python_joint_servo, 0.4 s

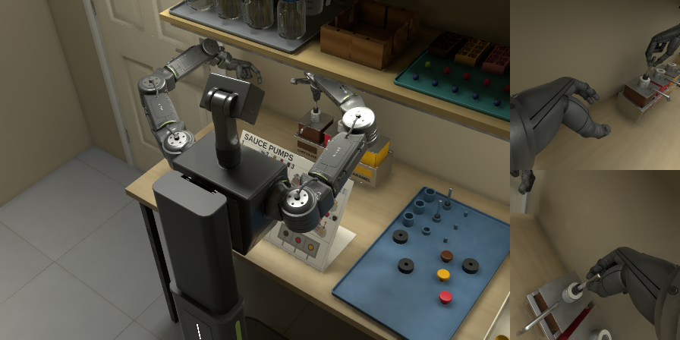R joints 103 5 -96 68 77 -57 46, 624 107 252, 5 7 -100, 90 42 8, 0, tips 13 33 104, 20 47 106, 5 41 104, -8 36 48, -18 35 44. L joints 99 66 -98 67 139 -63 -11, 580 359 243, -16 -62 -76, -97 26 0, 49, tips 13 -8 104, 20 -70 106, 5 -70 106, -8 -34 55, -18 -33 50. Torso joints 733. Base. Camera -767 -805 1391, 56 50 -66, 62 -78 -6
right.servo_j([1.803, 0.080, -1.672, 1.187, 1.348, -1.003, 0.809])
right.gripper.move(0.000)
right.move_thumb(0.013, 0.033, 0.104)
right.move_index(0.020, 0.047, 0.106)
right.move_middle(0.005, 0.041, 0.104)
right.move_ring(-0.008, 0.036, 0.048)
right.move_little(-0.018, 0.035, 0.044)
left.servo_j([1.727, 1.145, -1.711, 1.172, 2.430, -1.101, -0.186])
left.gripper.move(0.049)
left.move_thumb(0.013, -0.008, 0.104)
left.move_index(0.020, -0.070, 0.106)
left.move_middle(0.005, -0.070, 0.106)
left.move_ring(-0.008, -0.034, 0.055)
left.move_little(-0.018, -0.033, 0.050)
torso.move(0.733)
base.move(0.000, 0.000, 0.000)

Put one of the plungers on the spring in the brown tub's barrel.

right.servo_j([1.787, 0.084, -1.681, 1.201, 1.327, -0.990, 0.827])
right.move_thumb(0.015, 0.040, 0.102)
right.move_index(0.018, 0.040, 0.103)
right.move_ring(-0.008, 0.035, 0.049)
left.move_thumb(0.013, -0.008, 0.105)
left.move_middle(0.005, -0.070, 0.105)
left.move_little(-0.018, -0.032, 0.050)
